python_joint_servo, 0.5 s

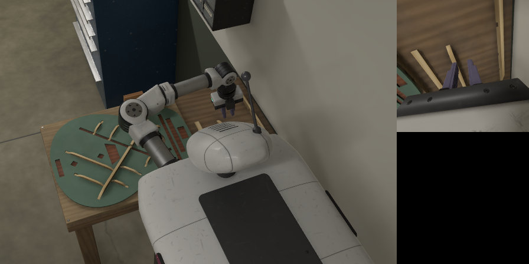R joints -23 104 85 107 73 80 -79, 635 -291 60, -2 -17 -98, -10 -98 17, 22. Torso joints 582. Base. Camera -342 364 1404, 54 -30 -78, -40 -91 7
arm.servo_j([-0.399, 1.812, 1.492, 1.875, 1.279, 1.403, -1.379])
arm.gripper.move(0.022)
torso.move(0.582)
base.move(0.000, 0.000, 0.000)

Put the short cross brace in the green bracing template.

arm.servo_j([-0.137, 1.817, 1.562, 1.661, 1.314, 1.368, -1.499])
